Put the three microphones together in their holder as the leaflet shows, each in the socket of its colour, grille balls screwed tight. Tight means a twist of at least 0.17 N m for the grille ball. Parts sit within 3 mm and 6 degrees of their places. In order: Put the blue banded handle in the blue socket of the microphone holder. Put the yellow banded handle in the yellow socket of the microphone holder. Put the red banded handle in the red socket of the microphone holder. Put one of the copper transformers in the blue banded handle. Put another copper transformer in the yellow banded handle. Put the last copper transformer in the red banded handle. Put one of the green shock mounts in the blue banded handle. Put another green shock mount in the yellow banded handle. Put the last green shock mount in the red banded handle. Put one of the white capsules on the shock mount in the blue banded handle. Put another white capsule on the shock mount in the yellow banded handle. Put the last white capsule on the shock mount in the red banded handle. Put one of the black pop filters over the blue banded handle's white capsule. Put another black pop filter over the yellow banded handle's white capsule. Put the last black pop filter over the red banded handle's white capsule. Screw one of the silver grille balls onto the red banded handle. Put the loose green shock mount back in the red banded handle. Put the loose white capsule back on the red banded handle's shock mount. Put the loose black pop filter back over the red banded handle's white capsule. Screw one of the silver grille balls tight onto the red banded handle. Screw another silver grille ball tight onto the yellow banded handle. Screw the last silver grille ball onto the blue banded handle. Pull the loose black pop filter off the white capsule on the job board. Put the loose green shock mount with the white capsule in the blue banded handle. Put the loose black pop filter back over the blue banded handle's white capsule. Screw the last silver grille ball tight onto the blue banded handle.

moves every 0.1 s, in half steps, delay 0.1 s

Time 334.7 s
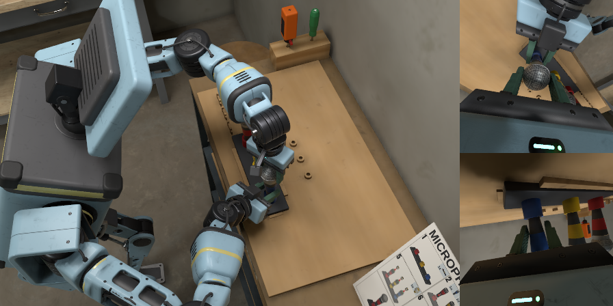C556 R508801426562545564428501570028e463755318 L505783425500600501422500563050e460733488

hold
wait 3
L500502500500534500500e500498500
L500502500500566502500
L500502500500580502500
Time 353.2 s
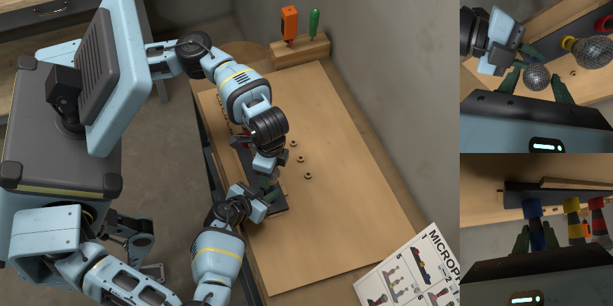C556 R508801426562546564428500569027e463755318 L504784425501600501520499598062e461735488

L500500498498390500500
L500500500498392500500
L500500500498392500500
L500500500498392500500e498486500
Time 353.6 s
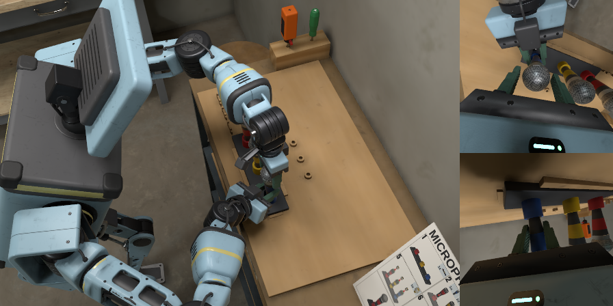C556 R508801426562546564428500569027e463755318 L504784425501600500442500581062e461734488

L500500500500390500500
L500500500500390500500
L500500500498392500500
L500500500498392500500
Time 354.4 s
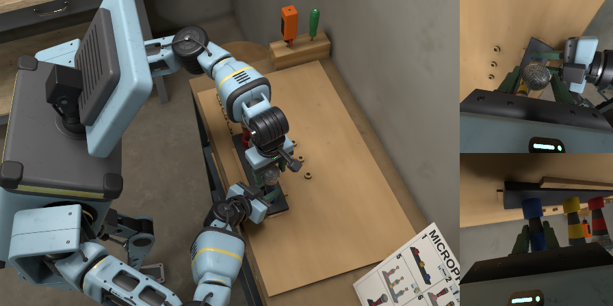C556 R508801426562546564428500569027e463755318 L504784424501600501424501435062e460730488

L502500500498390500500e495480497
L500500500498390500500
L500498500500392500500
L500500500500392500500
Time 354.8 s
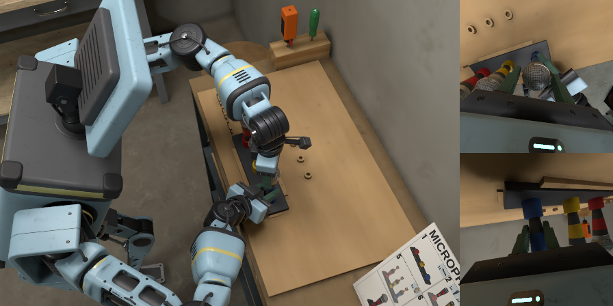C556 R508801426562546564428500569027e463755318 L504784425501600501497501400062e459726487

L500500500498390500500
L500500500498390500500
L500498500500392500500
L500500500500392500500
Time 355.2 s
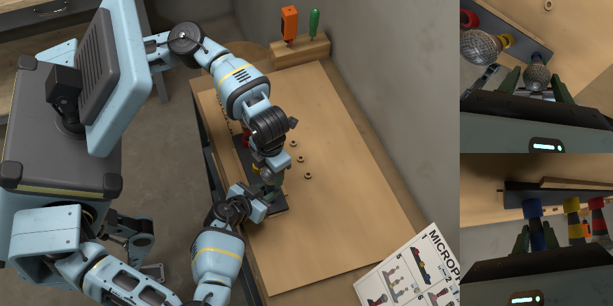C556 R508801426562546564428500569027e463755318 L504783425500600501571500430062e458724486

L500500500499390498500
L500500500499392498500
L500500500498394500500
L500500500500414500500
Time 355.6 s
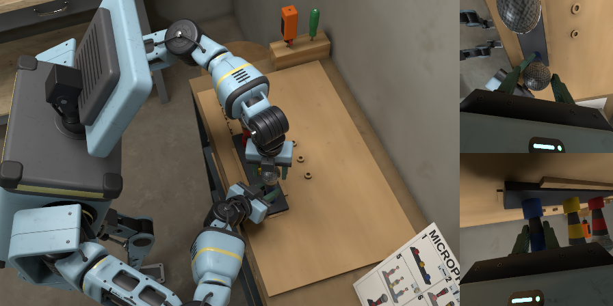C556 R508801426562546564428500569027e463755318 L504784425501600500600499504062e457721485

L500498500500440500500
L500500500500468500500
hold
hold
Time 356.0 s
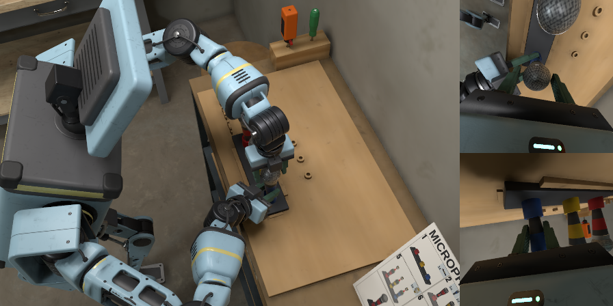C556 R508801426562546564428500569027e463755318 L504784425501600501595499533062e457719484

L500500500498500500460
L500500500498500500460
L500500500500502500460
L500500500500502500460
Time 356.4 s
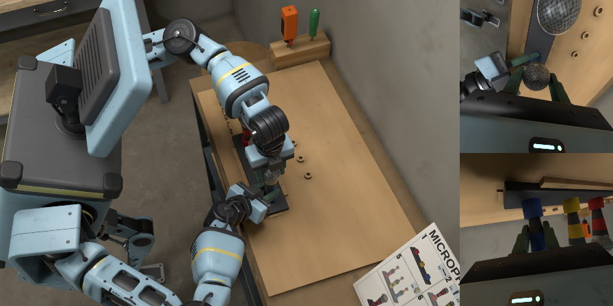C556 R508801426562546564428500570027e463755318 L505784425501600500595499532050e457719485

L500500500500500500490
L500500500500500500490
L500500500500500500490
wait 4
L500500500502532500500
L500500500501568502500
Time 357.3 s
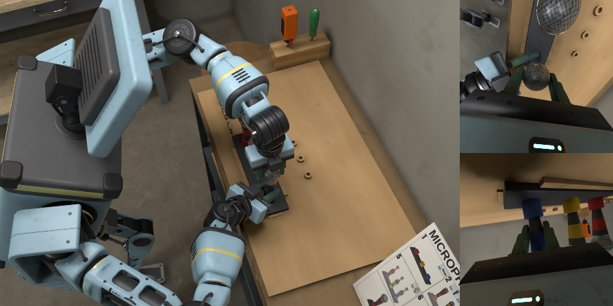C556 R508801426562546564428500570027e463755318 L505784425501600501597499523049e457720485

L500500500501592502500e501508502
L498500500502602500500
L498500500502606500500
L498500500501606502500
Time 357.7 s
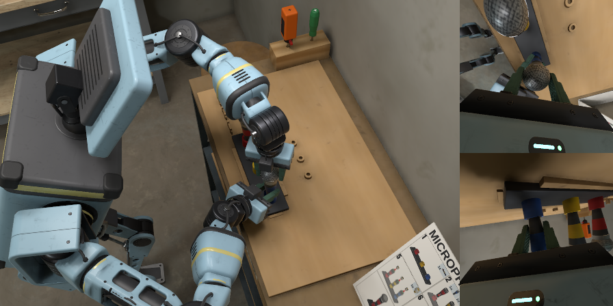C556 R508801426562545564428500570027e463755318 L505784425502600501587499451049e458722486

L500502500501606502500
L498502501501608502500
L498502501501608502500
L498502501501606502500
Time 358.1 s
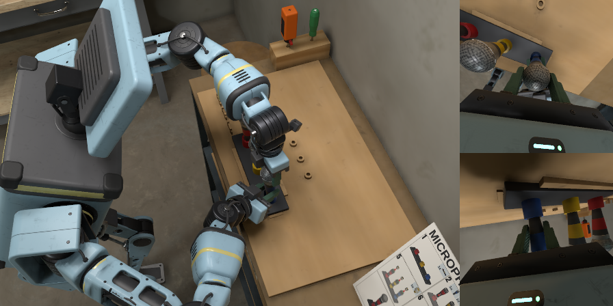C556 R508801426562545564428500569027e463755318 L505784424501600500525499403049e459726487

L498502501504606501500
L500502502504608501500
L500502502504608501500
L500502502504608501500
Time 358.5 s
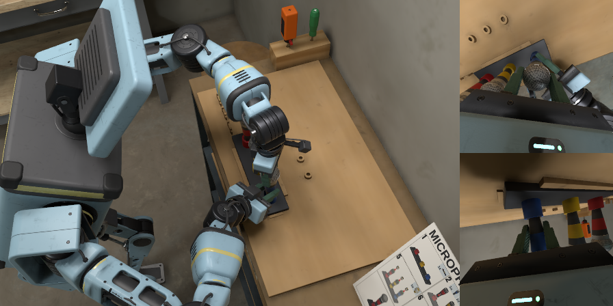C556 R508801426562545564428500569027e463755318 L504784424501600500446500416049e460729488

L500502502504606501500
L500502502504606499500e500502498
L501502502502608499500
L501502502502608499500
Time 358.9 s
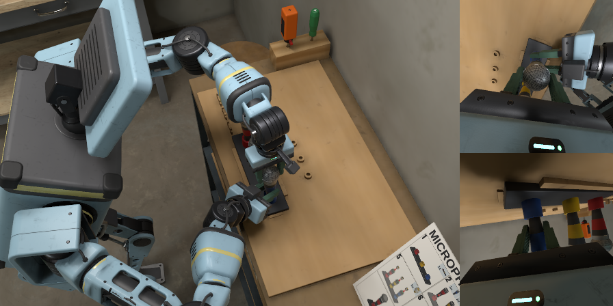C556 R508801426562545564428501569027e463755318 L504784424500600500402500481049e460731488

L501502502502606499500
L502502500502608499500
L502502500502608500500
L502502500500606500500
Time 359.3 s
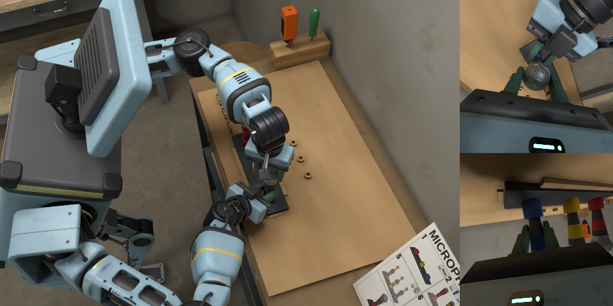C556 R508801426562546564428501569027e463755318 L504784425500600501418500558049e460733488

L500502500500608500500
L500502500500608500500
L500502500500608500500
L500502500500608500500
